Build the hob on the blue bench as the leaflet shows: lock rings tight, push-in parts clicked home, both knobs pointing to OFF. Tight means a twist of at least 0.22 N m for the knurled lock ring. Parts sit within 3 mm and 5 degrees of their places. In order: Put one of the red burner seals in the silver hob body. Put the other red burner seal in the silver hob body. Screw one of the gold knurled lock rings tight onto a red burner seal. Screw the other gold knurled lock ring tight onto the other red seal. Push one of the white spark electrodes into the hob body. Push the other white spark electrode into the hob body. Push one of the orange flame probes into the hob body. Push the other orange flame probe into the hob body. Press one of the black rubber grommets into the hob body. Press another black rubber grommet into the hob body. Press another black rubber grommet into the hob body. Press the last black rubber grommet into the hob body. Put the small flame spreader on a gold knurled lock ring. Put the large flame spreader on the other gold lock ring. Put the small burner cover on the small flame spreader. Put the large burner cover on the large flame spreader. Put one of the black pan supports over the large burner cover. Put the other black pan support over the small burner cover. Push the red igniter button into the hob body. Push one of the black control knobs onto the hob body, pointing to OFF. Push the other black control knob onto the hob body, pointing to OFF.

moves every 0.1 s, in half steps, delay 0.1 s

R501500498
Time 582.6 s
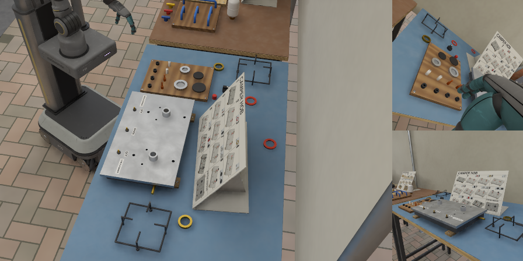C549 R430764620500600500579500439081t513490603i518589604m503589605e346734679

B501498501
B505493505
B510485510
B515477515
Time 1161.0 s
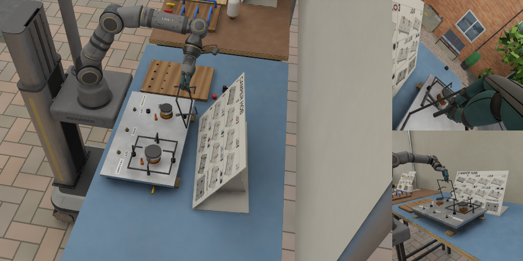C549 R495758522490595472466470411000t513540603i520543605m505542605e429722571

hold
hold
hold
hold
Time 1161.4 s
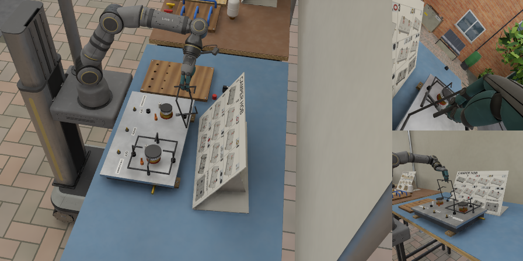C549 R495758522490595472466470411000t513540603i520543605m505542605e429722571

hold
hold
R501500498
R501502498
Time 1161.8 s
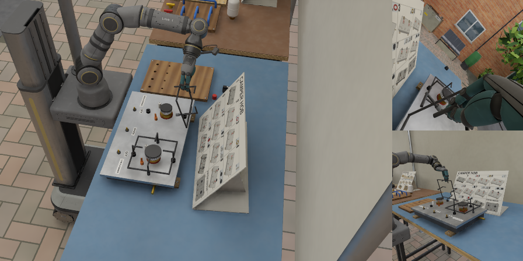C549 R495758522490595472466470411000t513540603i520543605m505542605e429722571

R501504498
R498504499
R498504499
hold
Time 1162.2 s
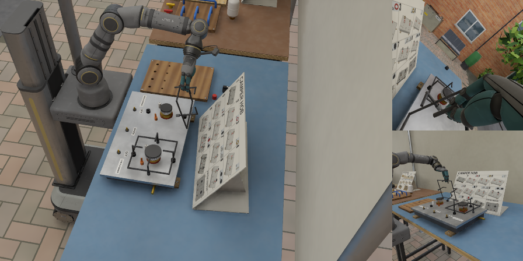C549 R495759522490595472466470411000t513541603i520543605m505542605e429722571

R498502499
R497502500
R493502502499498502500
R487504503
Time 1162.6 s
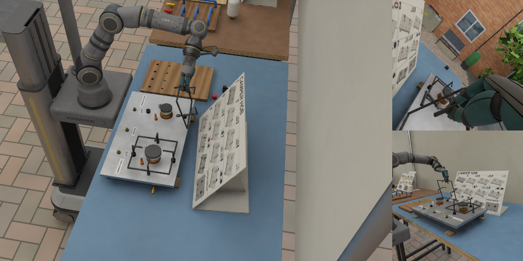C549 R495760522490595472466470411000t513541603i520543605m505542605e428721572

R485504503
R483504502500498500500
R482504500
R480506502
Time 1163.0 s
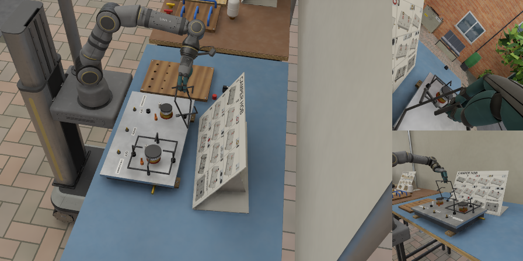C549 R492760522490595471468469410000t513541603i520543605m505542605e425719571

R480506502500498500500
R480508502
R482508500500498500500
R483508502502498501500t501508497i499495498m500496498
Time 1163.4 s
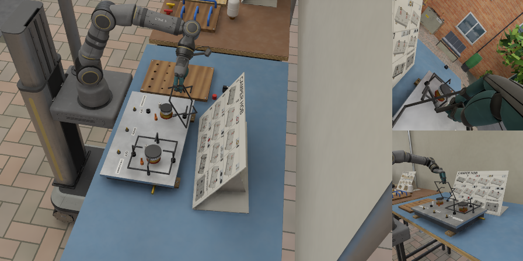C549 R488762523491595471469469410000t513541603i520543605m505542605e421718571

R483506502t501503499i499497499m500498499
R482506503502498501500
R483508502500498500500
R483508502
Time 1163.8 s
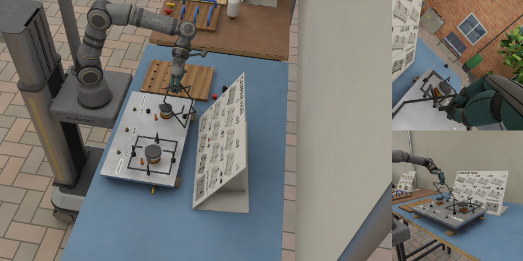C549 R485763523491595471470470410000t513539604i520544605m505543605e417717570

R482508500500498500500
R483508502t500506498
R483508502500498500500
R487508503
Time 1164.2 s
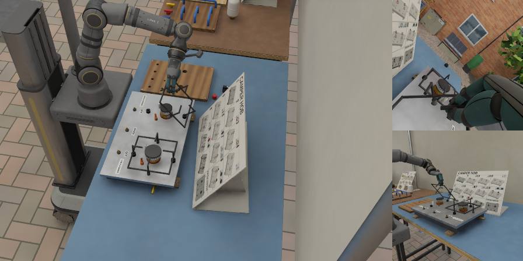C549 R482765524491595471471469409000t513539604i520544605m505543605e414715570

R490506502500498500500
R494504501
R496502499
R498500499
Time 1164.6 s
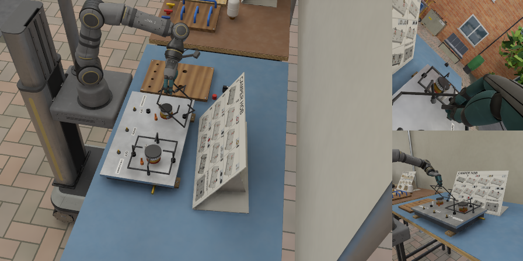C549 R480766524492595470472469409000t513540604i520544605m505543605e412715569

hold
hold
hold
hold
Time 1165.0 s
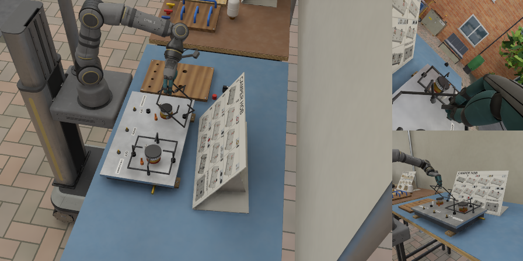C549 R480766524491595470472469409000t513540604i520544605m505543605e412715569

R504498498
R507498498
R513496497
R517496496
R521494494502498501500
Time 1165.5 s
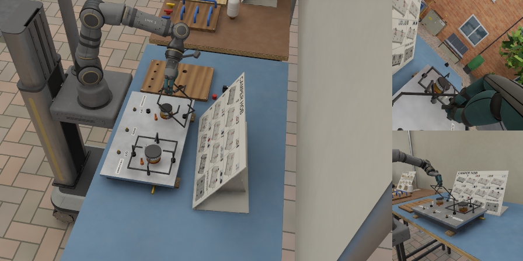C549 R481765524491595470472469409000t513540604i520544605m505543605e414715570

R521492494
R522492495
R522492495
R522494495
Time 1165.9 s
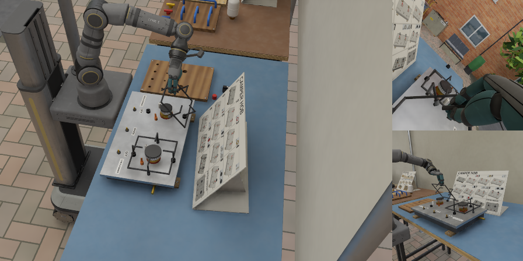C549 R485764524491595471473470409000t513540604i520544605m505543605e417716570

R521494494500498500500
R522494495
R522492495
R522492495
